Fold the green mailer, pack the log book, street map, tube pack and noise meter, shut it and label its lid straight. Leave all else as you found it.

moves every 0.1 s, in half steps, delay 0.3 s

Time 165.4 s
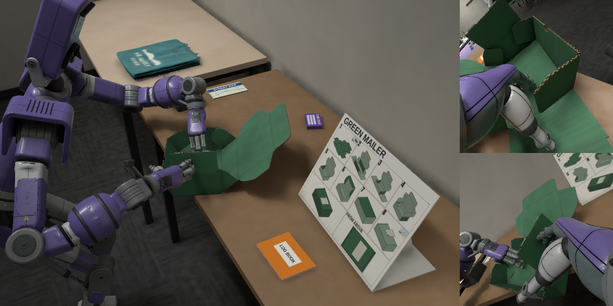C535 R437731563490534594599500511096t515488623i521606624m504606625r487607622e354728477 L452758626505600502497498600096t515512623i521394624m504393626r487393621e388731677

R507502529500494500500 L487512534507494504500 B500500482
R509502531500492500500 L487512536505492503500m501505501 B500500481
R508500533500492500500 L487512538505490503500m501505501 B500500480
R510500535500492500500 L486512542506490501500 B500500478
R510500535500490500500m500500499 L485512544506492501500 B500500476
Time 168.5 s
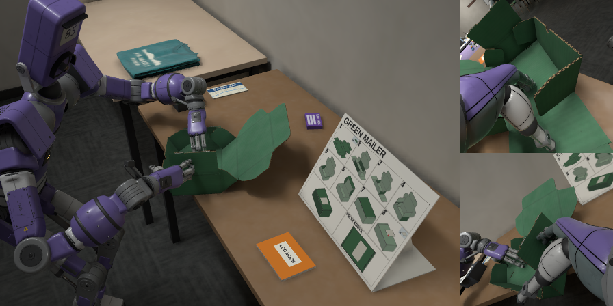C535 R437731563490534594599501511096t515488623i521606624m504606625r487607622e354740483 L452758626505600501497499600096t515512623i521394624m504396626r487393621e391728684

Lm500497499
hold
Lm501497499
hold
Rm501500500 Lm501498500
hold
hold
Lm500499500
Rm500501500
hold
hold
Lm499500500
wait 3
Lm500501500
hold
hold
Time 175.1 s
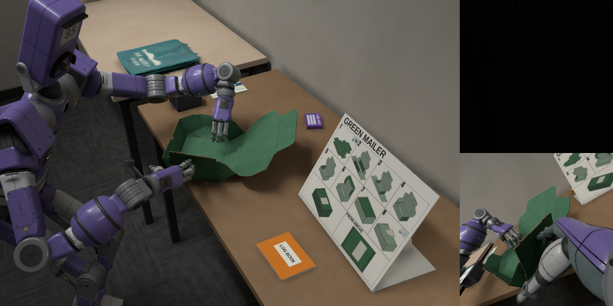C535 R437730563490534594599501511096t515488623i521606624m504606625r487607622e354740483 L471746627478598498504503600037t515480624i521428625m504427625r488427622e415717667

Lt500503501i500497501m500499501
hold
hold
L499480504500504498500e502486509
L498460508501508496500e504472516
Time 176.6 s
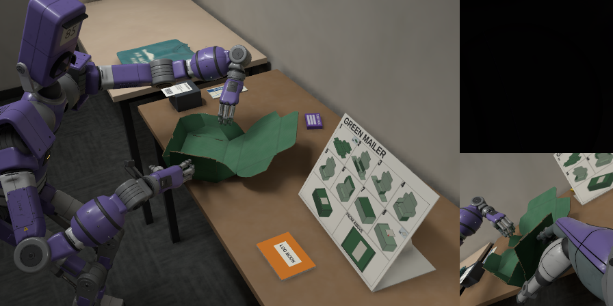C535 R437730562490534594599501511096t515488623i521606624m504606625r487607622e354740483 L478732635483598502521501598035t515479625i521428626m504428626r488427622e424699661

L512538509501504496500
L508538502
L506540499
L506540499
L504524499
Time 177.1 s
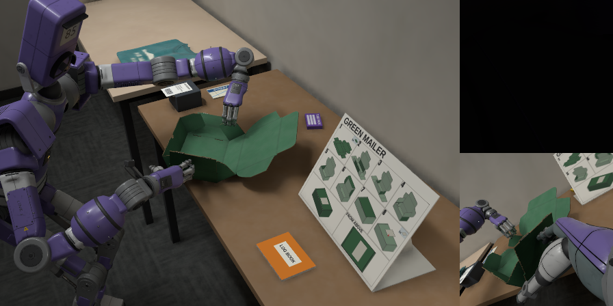C535 R437731562490534594599501511096t515488623i521606624m504606625r487607622e354740483 L482738640487599504527500596035t515479625i521428626m504428626r488427622e427694655

hold
hold
hold
hold
L500500502t500494500i500506500m500506500r500505500
hold
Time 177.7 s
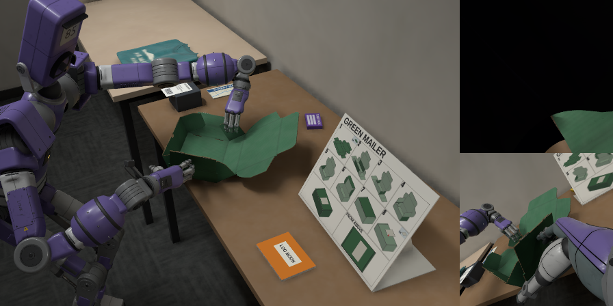C535 R437730562490534594599501511096t515488623i521606624m504606625r487607622e354740483 L483745640487599504527499596035t515479625i521428626m504428626r488427622e429693650

Lt500494500i500506500m500506500r500505500
Lt500495500i500506500m500506500r500505500
Lt500495500i500506500m500506500r500505500
Lt500495500i500507500m500506500r500505500
Lt500495500i500507500m500506500r500505500
Lt500495500i500507500m500506500r500505500
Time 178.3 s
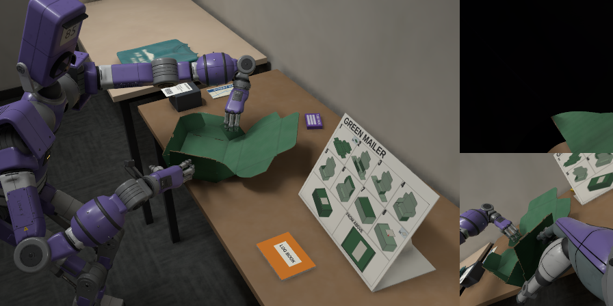C535 R437730562490534594599501511096t515488623i521606624m504606625r487607622e354740483 L483745640487599504527499596021t515472625i521435626m504435626r488433622e429693650

Lt500495499i500507499m500506499r500505500
Lt500495499i500506499m500506499r500505500
Lt500495500m500505500r500505500
Lt500493498i499505498m500501499r500508500
Lt502479491i498512494m500504497r500508500
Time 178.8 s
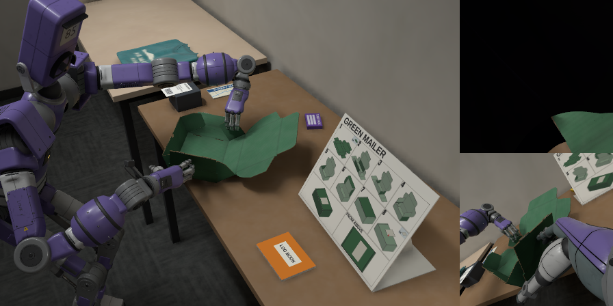C535 R437730562490534594599501511096t515488623i521606624m504606625r487607622e354740483 L483745640487599504527499596003t515464625i521446626m504445626r488441622e429693650

L500502502t504467482i498519490m501508494
Lt505465480i498522488m501510494r501506497
Li499524488r501507497
Lt504467482
Lr501505498
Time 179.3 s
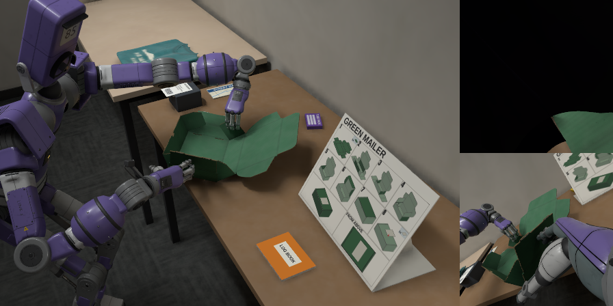C535 R437731562489534594599501511096t515488623i521606624m504606625r487607622e354740483 L483745640487599504527499596000t516460623i520448625m504448624r487450622e429693650

Lr501505498
hold
R495504503502502500500 L500502498499502494500
R490508506504502501500 L494502501497500487500
R488508507504504499500 L486500505498500485500
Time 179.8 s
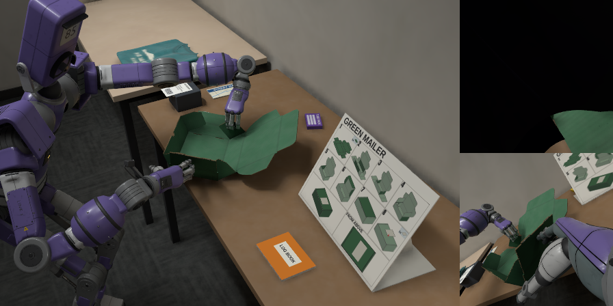C535 R437730562489534594599501511096t515488623i521606624m504606625r487607622e354740483 L483745640487599504527500596000t516460623i520447626m505449624r487452622e429694650

R488508507506504499500 L484500506496500483500
R484512508508504500500 L483502504496500476500
R479512509508506500500 L478502505495498472500
R478514513508506500500 L476504506493498471500
R483512510508504502500 L476504504493500471500
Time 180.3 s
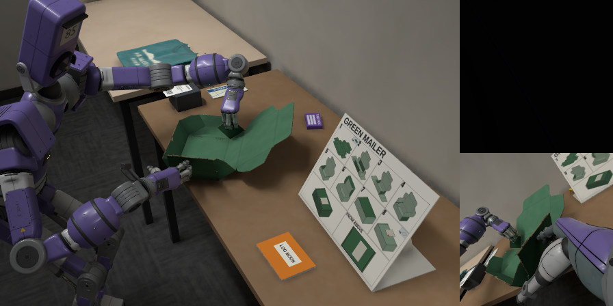C535 R434732564492530595600500508096t515488623i521606624m504606625r487607622e350741484 L481745640500600502527498596000t517460623i520447626m505449624r487453622e422704664

R490506506 L479506503493500469500t502467482i498525487m499508496
L479506503495500470500
R500500500 L478508505495500472500
L478510505495500470500
L480512505495500470500m502506497r502505498
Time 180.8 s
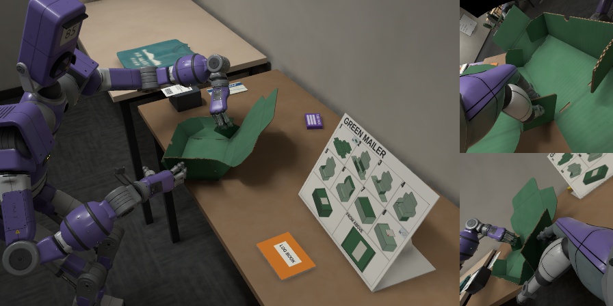C535 R430734566496524597600501504096t515488623i521606624m504606625r487607622e344744486 L476745641526596498526495597000t516460623i521447626m504449624r487453622e407713681

L480514505493500471500
L483514504493502471500
L483516504495502470500
L484516504495500470500
L485518502495500472500
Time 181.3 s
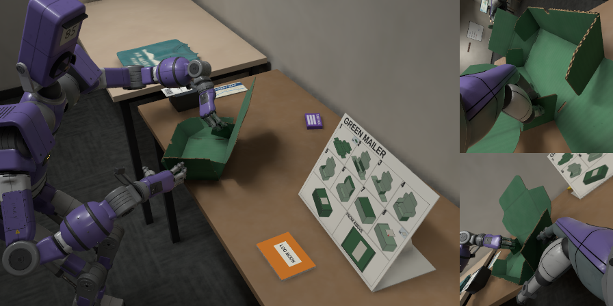C535 R430735566495524597600501505096t515488623i521606624m504606625r487607622e343744486 L472747642552585493524493597000t517460623i521447626m505449624r488453622e391716693

L487520503495500472500
L490518506496500476500e457496516
L495512505497500487500t501468482m499507496r501505497
hold
hold
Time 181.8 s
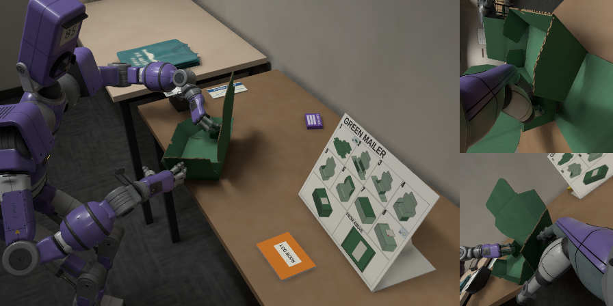C535 R430735566495524597600501505096t515488623i521606624m504606625r487607622e344744486 L468750642572568489522491597000t517460623i521447626m505449624r488453622e376716700

hold
hold
hold
R500500502
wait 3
Rt499492497
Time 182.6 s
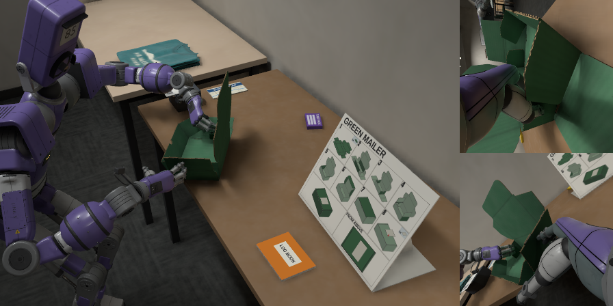C535 R430735566495524597600501505096t515488623i521606624m504606625r487607622e343744486 L468751643575566489522491597000t516460623i521447626m503450624r488453622e373715701

Rt499488495 Lt500468483m502506497
hold
hold
hold
hold
hold
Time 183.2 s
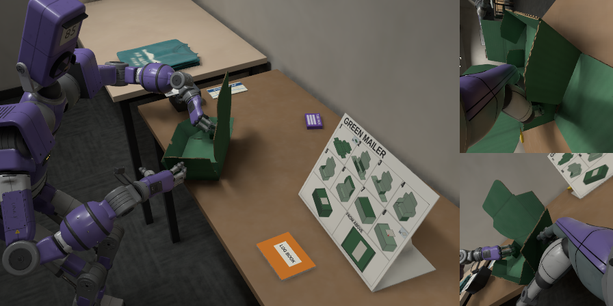C535 R430735566495524597600501505096t514477619i521606624m504606625r487607622e343744486 L468751643575566489522491597000t516460623i521447626m505449624r488453622e373715701

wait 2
R501498511501500494500
R503498521503500488500
R504498526503500486500
R504498526505498489500
R504498524505498489500 Li497526486
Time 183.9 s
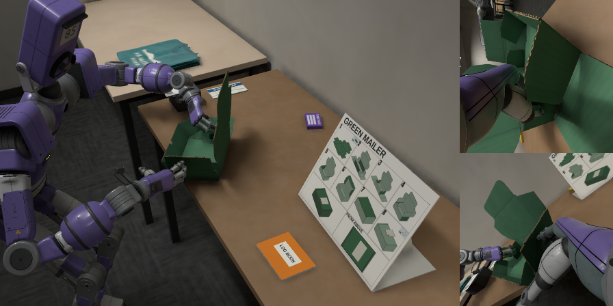C535 R430734568496524597600498505096t514476618i521606624m504606625r487607622e344744486 L468751643575566489522491597000t516460623i521447626m505449624r488453622e373715701

R504498524503500486500
R504500526504500484500
R503502528504502484500
R503504528502502484500
R503506528502502484500
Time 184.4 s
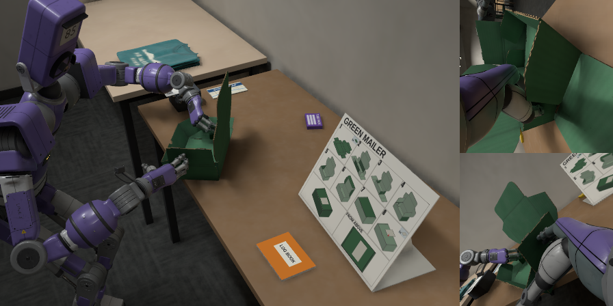C535 R431734573498521598599487505096t514476618i521606624m504606625r487607622e345748492 L468751643575566489522491597000t516460623i521447626m505449624r488453622e373715701

R503506528504502484500
R503506528502504484500
R503506521494506482500
R502508517488508483500
R501508513484510482500
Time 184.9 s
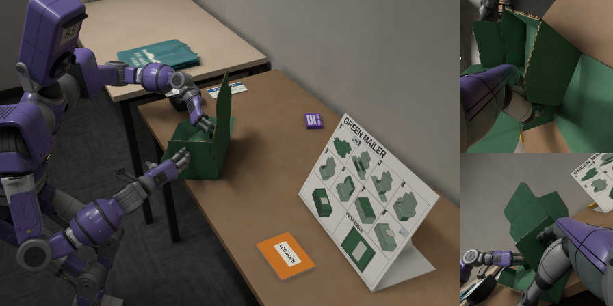C535 R432734581502518598596473503096t514476618i521606624m504606625r487607622e345753499 L468751643575566489522491597000t516460623i521447626m505449624r488453622e373715701

R499508512482510481500 Lt499469484m500505498r500505497
R499508514482510481500
R501510515484510482500
R502510515486512482500
R502512517490514483500
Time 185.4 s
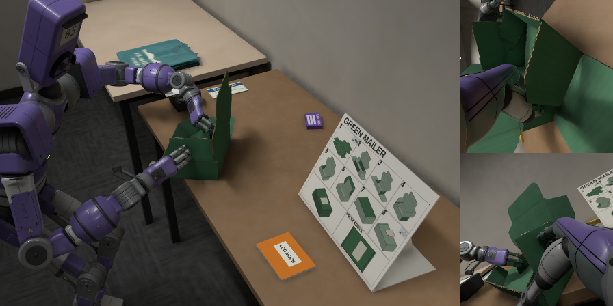C535 R433737585515529595590456499096t514476618i521606624m504606625r487607622e343755503 L468751643575566489522491597000t516460623i521448626m505449624r488453621e373715701

R504512517492516482500m499500500
R504514517492516482500
R502514517492518484500
R501512515491516485500
R501508511494510490500
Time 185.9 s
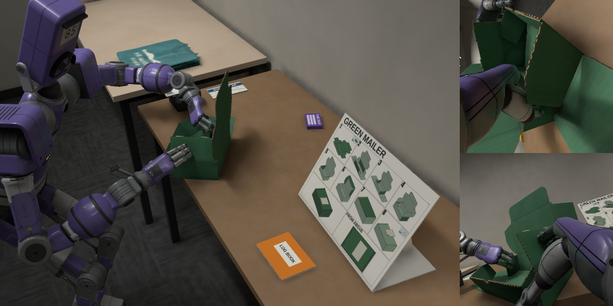C535 R434740589532534588580441493096t514476618i521606624m504607625r487607622e338759511 L468751643575566489522491597000t516460623i521448626m505450624r487453621e373715701

hold
hold
hold
Rt501510504
Rt503519506
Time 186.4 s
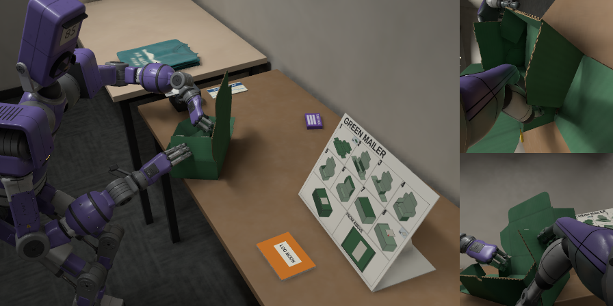C535 R435741591544534583573433489096t514476618i521607624m504607625r487607622e333761519 L468751643575566489522491597000t516460623i521448626m505450624r487453621e373715701

Rt503523506i500499500
Rt503519503
Rt503519501
Rt503518500
Rt503518499i500498501
Rt502515499
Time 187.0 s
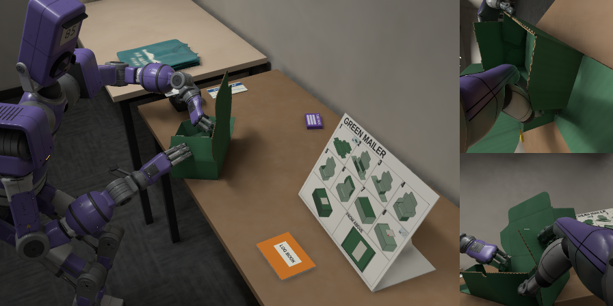C535 R435741591544534583573433489092t517500625i521607624m504607625r487607622e333761519 L468751643575566489522491597000t516460623i521448626m505450624r487453621e373715701

Rt502511499
Rt501507499
hold
hold
R501500506489502503500
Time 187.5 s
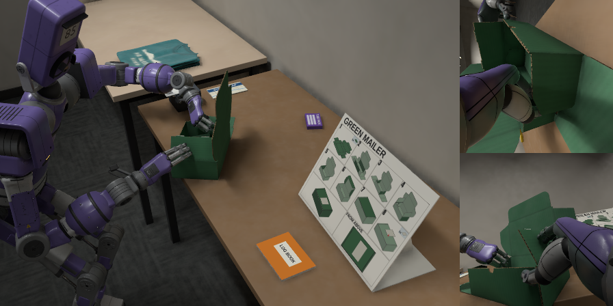C535 R435741591544534583573433489074t521518624i521607624m504608625r487607622e333761519 L468751643575566489522491597000t516460623i521448626m505450624r487453621e373715701

R501500511478506507500
R501500513473508510500e484510581
R501500511471510509500e494506565
R501502511473512510500e500502549
R501502511475512508500t498489501e504500542 Lt498469483i497527485r502505497
R503504511476512506500t497485501e507500537
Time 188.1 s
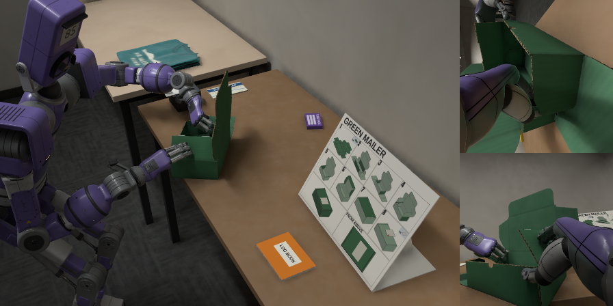C535 R435742592546545576575434494072t522521624i521607624m504608625r487607622e330762530 L468751643575566489522491597000t516460624i521448626m505450624r487454621e373715701

R503504511476512506500t496485500e511500531
R503504511475512508500t499496500e514498528 Lr501504498
R501504511478512507500t500503500e515498524
R500504508484508504500t501505500
Rt501504500
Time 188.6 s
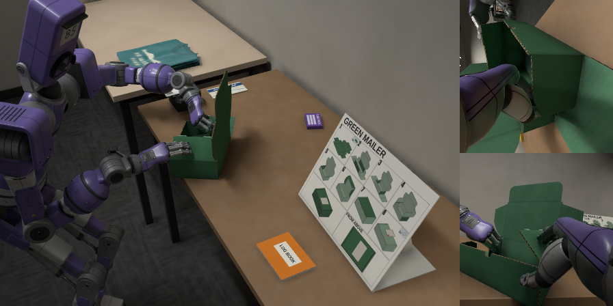C535 R435742594551563559578438499083t519508624i521606624m504607625r487607622e331763541 L468751643575566489522492597000t516460623i521448626m505450624r488454621e373715701

hold
R502502500
R502504500498500501500
R505506505492504500500e505500503
R506510510486510497500e505500505
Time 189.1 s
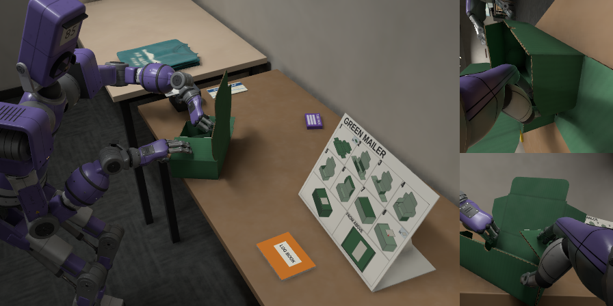C535 R435743595552570549580440501079t520512624i521606624m504607625r487607622e332762544 L468751643575566489522492597000t516460623i521448626m505450624r488454621e373715701

R507510512484512496500e504500509 Lr500503498
R505510512484512496500e505498512
R505510512481514502500e512498517
R505510512480516505500e519498521
R505508512480516507500e527496523
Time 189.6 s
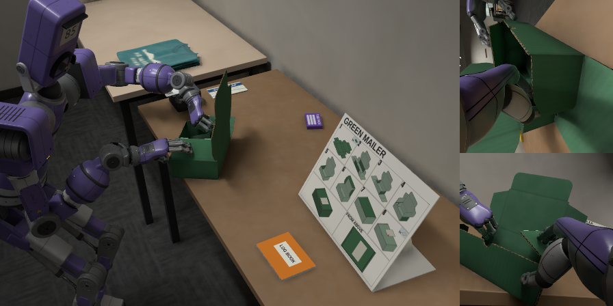C535 R436744596557573538578438501079t520512624i521606624m504607625r487607622e333762545 L468751643575566489522492597000t516460623i521448626m505450624r488454621e373715701

R505508514477516509500t500501500e532496520
R505508514479516509500e534496519
R505508514479516509500t500502501e538496520
R505512514479518511500t500505501e542494523
R505514514477520511500t500507501e545490526
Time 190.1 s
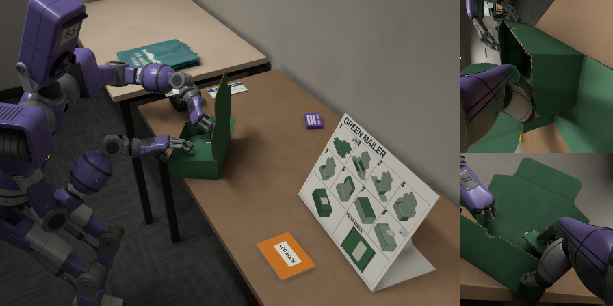C535 R437746598558580516581442501079t520512624i521606624m504607625r487607622e337762550 L468751643575566489522492597000t516460623i521448626m505450624r488454621e373715701

R507514514476520513500t500505501e547488526
R507514514478520513500e550486525
R505512512483518510500e549486520
R504512509485516509500e546486513
R504512507487514509500t500496497e543484511
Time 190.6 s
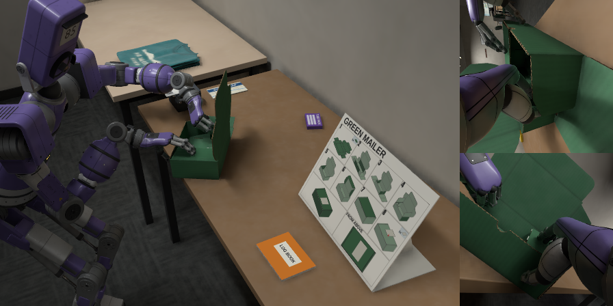C535 R438749600551586490586449497077t519515626i521606624m503608625r487607622e348760556 L468751643575566489522492597000t516460623i521448626m505450624r488454621e373715701

R504512507489514510500t501497496e541484510
Rt501500496e527488507
Rt500497499
Rt500498502
R502504500500500502500t500499502
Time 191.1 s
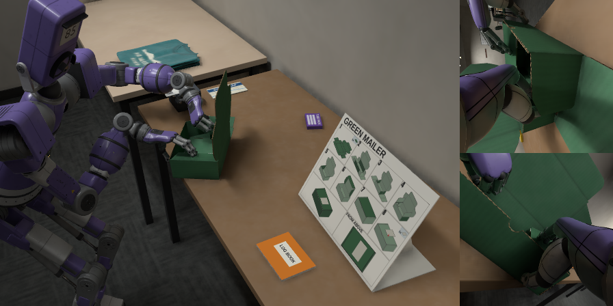C535 R438751602543586473588454490079t519513623i521605624m503608625r487608622e359756560 L468751643575566489522492597000t516460623i521448626m505450624r488454620e373715701

Lt498469484i497528484r501502499
hold
R500502498499498504500
R499500496494494509500m500499500e519498490
R499498494485490513500t500499500i500501500m500499500e537494482
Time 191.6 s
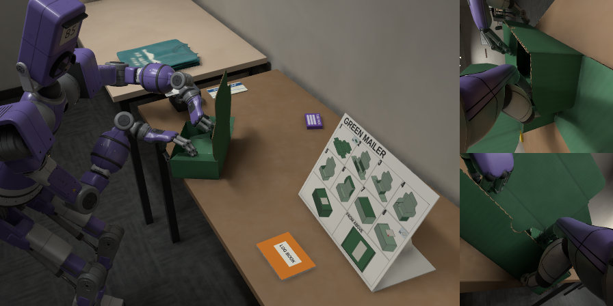C535 R439752602542586472588454490080t519512624i521605624m503609625r487608622e361755560 L468751643575566489522492597000t516460623i521448626m505450624r488453621e373715701

R498498491480488516500t500497500m500499500e545490478
R499498489480486516500t500496500i500502499m500500501e545486476
R499496487484482515500t500496500i500502499m500500501e543488467
R501496486488478514500t499492500e541490461
R501496486492476515500t498483500m501499500e537488458
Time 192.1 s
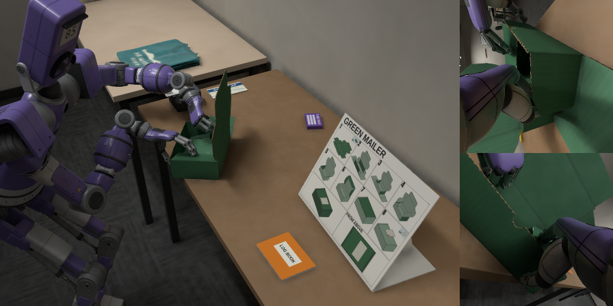C535 R438751600537586465592461502081t519511624i521606624m503608624r487607622e367754557 L468751643575566489522492597000t516460623i521448626m505450624r488453621e373715701

R501496486492476515500t497482499i500501500m501498500e538486456
R504498484495474513500t497486499m501498500e535486451
R506498483497472512500i501500500m501498500e532486446
R506498483501472513500m501498500e521488449
R506496483501470515500
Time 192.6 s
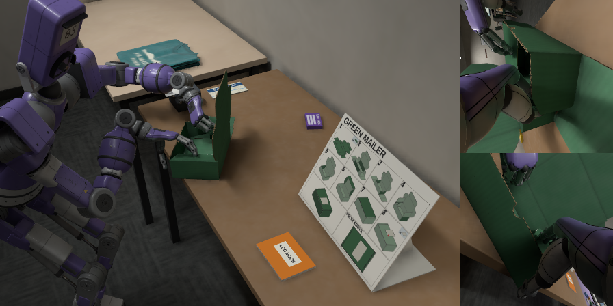C535 R438750597535586463593473525096t517492624i521607624m503608625r487607622e377751547 L468751643575566489522492597000t516460623i521448626m505450624r488453621e373715701

R508496483501470515500i500499500 Lr500501499
R510498484501470515500i500498501
R510498486501470513500m501499501
R512498484501468513500
R514498485501468515500
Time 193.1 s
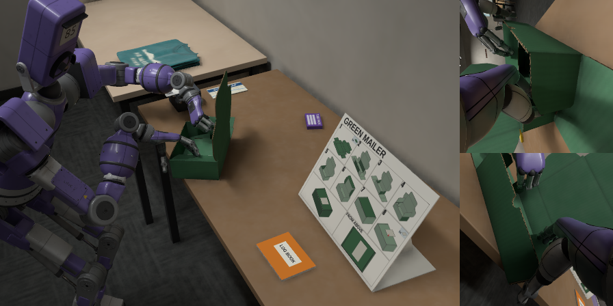C535 R439749593534590473585483549096t515488623i521607624m504606625r487607622e382748534 L468751643575566489522492597000t516460623i521448626m505450624r488453621e373715701

R514500487502468515500e521476456
R514500487502468515500m500499500e527466447
R514500485502468515500e524468454
R515500487502468515500m499499500
R517500490502468517500
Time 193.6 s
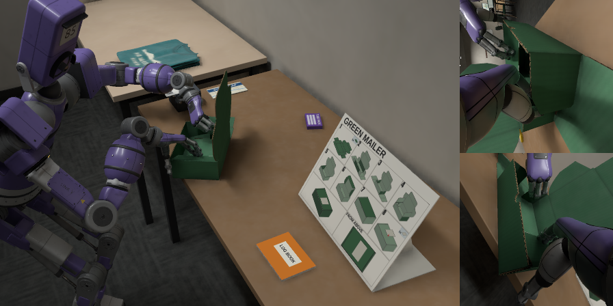C535 R442748590530594483569491572096t515488623i521606624m505606625r487607622e385745525 L468751643575566489522492597000t515460623i521448626m505450625r488452621e373715701

R519500490502466517500
R518502492502468517500
R516502494502472517500m500500501
R516502496503476519500
R516502496503478519500
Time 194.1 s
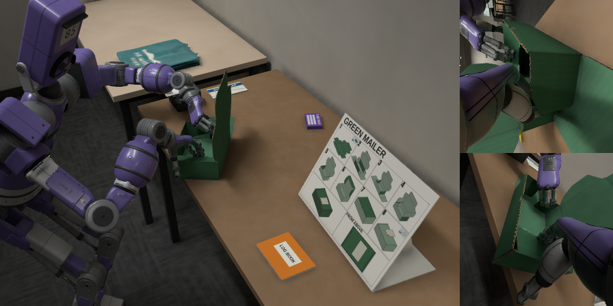C535 R446747587520598493545497589096t515488623i521606624m504606625r487607622e391738516 L468751643575566489522492597000t515460623i521448626m505450625r488452621e373715701

R514502495502478517500
R516500496502478517500i500499500m501500500
R513500497502480517500
R508500500501488511500
Rm500501500
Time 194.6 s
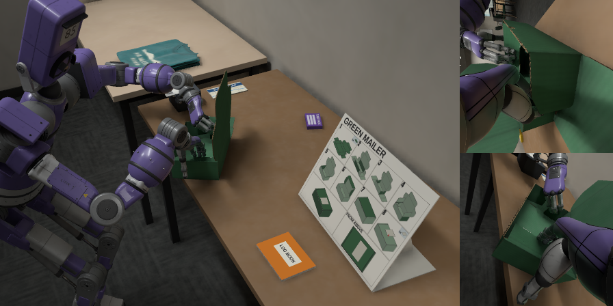C535 R449747586506600499524500597096t515488623i521606624m504606626r487607622e396732517 L468751643575566489522492597000t515460623i521448626m505450625r488452621e373715701

R500502500
Ri500501500
hold
hold
hold
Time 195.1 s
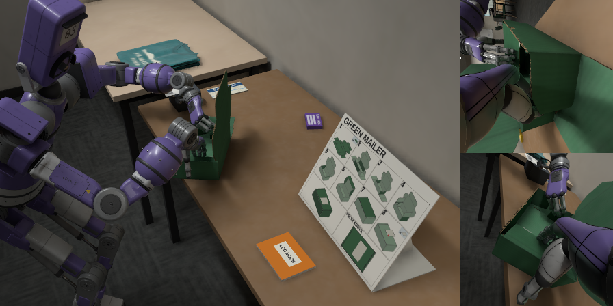C535 R451747586499600501517500599096t515488623i521605624m504607625r487607622e399729519 L468751643575566489522492597000t515460623i521448626m505450625r488452621e373715701

Rt501504501 Lr500501500
Rt503518502m500499500
R500502500498498501500t504529503
Rt504532501
Rt503525499
R500502500500500500500
hold
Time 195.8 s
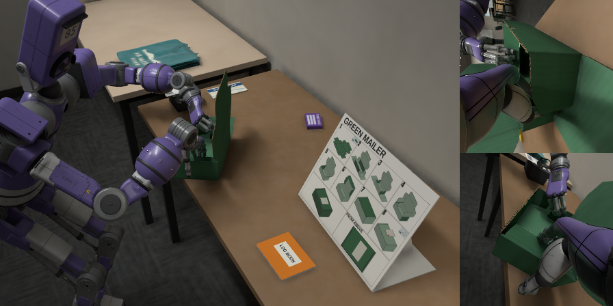C535 R451747586499600500516500599087t518504625i521606624m504607625r487607622e399729519 L468751643575566489522492597000t515460623i521448626m505450625r488452621e373715701

hold
hold
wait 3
R505508497500500502500
R507512496
R505516495
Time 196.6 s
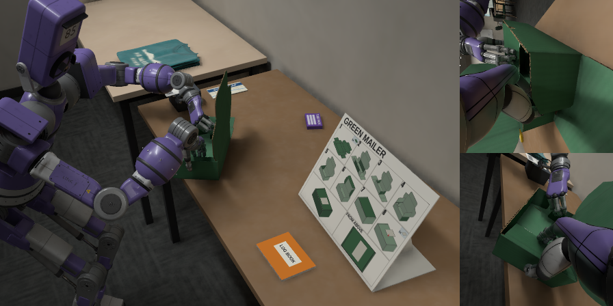C535 R451747586499600500516500599062t521529624i521606624m504607625r487607622e399729519 L468751643575566489522492597000t515460623i521448626m505450625r488452621e373715701

R503516495
R501518494
R501516494
Lt499470485m500505497
R500506498
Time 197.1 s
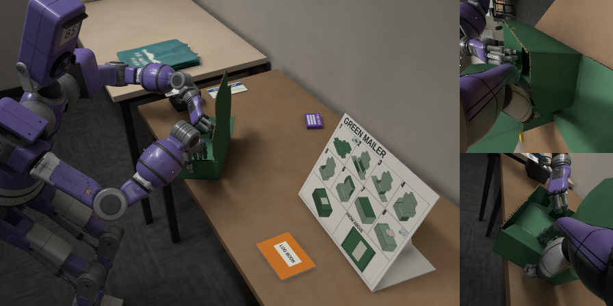C535 R451750585498600501516500599062t521529624i521606624m505607625r487607622e398730519 L468751643575566489522492597000t515460623i521448626m505450625r488452621e373715701

hold
hold
Rt499491500i500501500m500501500r500496500
Rt500506500r500487502
Rt501513500m500489501r498483503
Rt501515499i500498500m500485501r495483502
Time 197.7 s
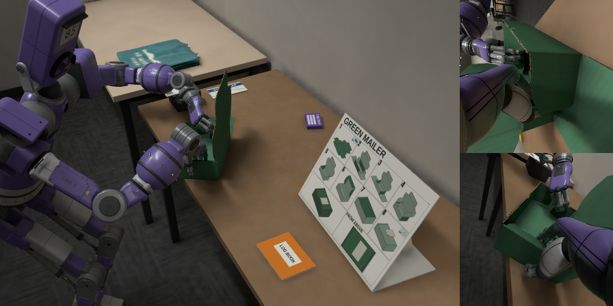C535 R451752585499600501516500599062t521529624i521606624m504607625r487607622e398731518 L468751643575566489522492597000t515461624i521448626m505450624r488452621e373715701

Rr495483501
Rt500514496r496483500 Lt500468484i497526485r501503499
Rt500518494r498483499
Rt499519493r502484499
Rt498518493r505485498
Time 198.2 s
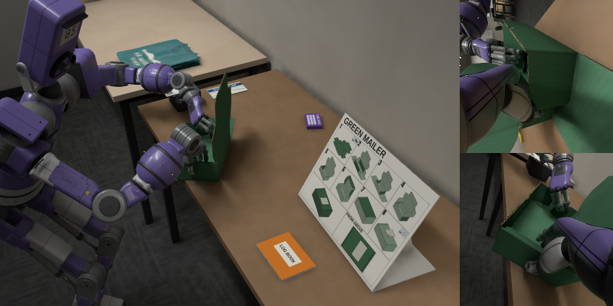C535 R451752585499600500516500599050t521535625i521603625m504596626r484592624e398730518 L468751643575566489522492597000t515461624i521449625m505450624r487451622e373715701

Rr507485497
Rt496512494r507485497
hold
hold
Rt491498501i500501500r500488499
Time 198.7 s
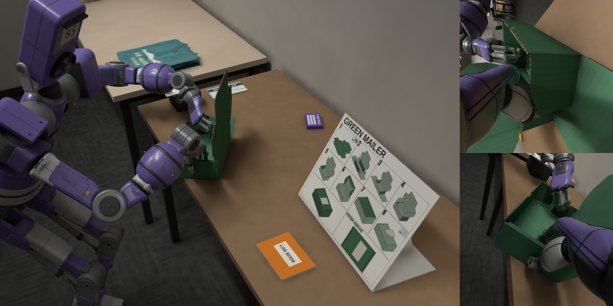C535 R451752585498600500516500599037t521544623i521600626m504593626r483578624e398731518 L468751643575566489522492597000t515461624i521449625m505450624r488453621e373715701

Rt490500500
Rt490503498
Rt494508496r500491498
Rt495510495r501490498
Rt497514494
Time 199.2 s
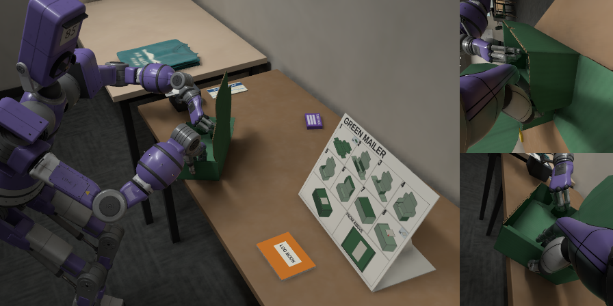C535 R451752585498600500516500599044t515538625i521600626m504593626r486572624e398730519 L468751643575566489522492597000t515461624i521449625m505450624r488452621e373715701

hold
hold
Lt501468484m500504498
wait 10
Rt498507499i500505498m500493499r502495498
Rt500513497i501497501m499486500r502488498
Rt502519494i501483503m498492503
Rt503522492i503483503m499490501
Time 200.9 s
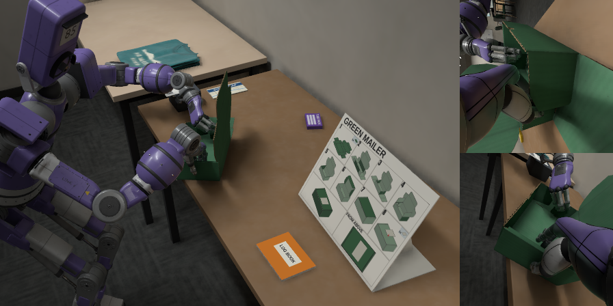C535 R451752585499600500516500599044t512538623i521601626m504593626r485571624e398731518 L468751643575566489522492597000t515461624i521449625m504450624r488452621e373715701

Ri502483502m500489500
Rt502520493i500483500m500487499
Rt501517493i499483499m500488498
Rt500515494i498483498m500487498
Rt500513495i498484497
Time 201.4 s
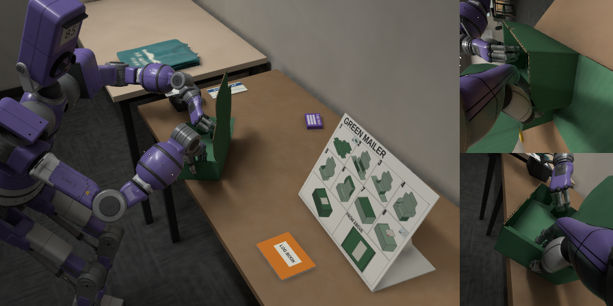C535 R451752585499600500516500599026t513540624i524585628m503577627r486572625e398730518 L468751643575566489522492597000t515461624i521449625m504450624r488452621e373715701

Lt502468483i497526485m500503498
hold
Rt500510497i499484496r501491498
Rt501513495r501490498
Rt501515495
